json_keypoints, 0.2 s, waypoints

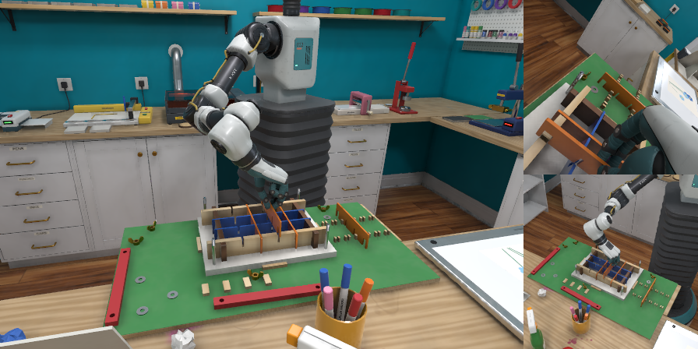R 431 -399 114, 2 2 -100, 28 96 3, 0, tips 15 40 124, 23 54 125, 6 53 125, -10 43 56, -22 42 51. Base. Camera 1050 -858 522, -76 52 -39, 56 83 2
{"arm": {"points": [428.3, -401.2, 233.9, 428.2, -408.2, 113.7, 433.8, -389.0, 114.3], "thumb": [14.9, 39.6, 124.4], "index": [23.3, 54.1, 125.1], "middle": [6.3, 52.9, 125.2], "ring": [-10.0, 43.0, 55.6], "little": [-22.1, 42.2, 50.6]}, "base": [0.0, 0.0, 0.000]}

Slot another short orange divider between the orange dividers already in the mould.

{"arm": {"points": [427.3, -401.4, 222.2, 427.2, -408.2, 102.0, 432.8, -389.1, 102.6], "thumb": [14.9, 55.6, 118.5], "index": [22.3, 48.1, 123.1], "middle": [5.8, 43.6, 120.5], "ring": [-10.2, 43.2, 55.6], "little": [-21.4, 41.3, 51.0]}, "base": [0.0, -0.2, 0.000]}
